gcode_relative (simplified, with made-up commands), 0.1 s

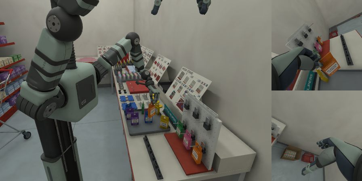R 525 -210 1555, 0 0 -100, 100 0 0, 81, tips 13 -10 103, 18 89 104, 3 89 105, -11 90 102. L 384 367 1041, -1 -28 -96, -88 46 -13, 0, tips 13 -35 105, 20 -46 105, 6 -45 106, -8 -36 49. Base. Camera 545 -596 1523, -26 89 -38, 96 28 0

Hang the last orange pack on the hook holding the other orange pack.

T2 G91 G1 X10.6 Y-20.9 Z-0.7 A0.0 B0.1 C4.1 S0.0
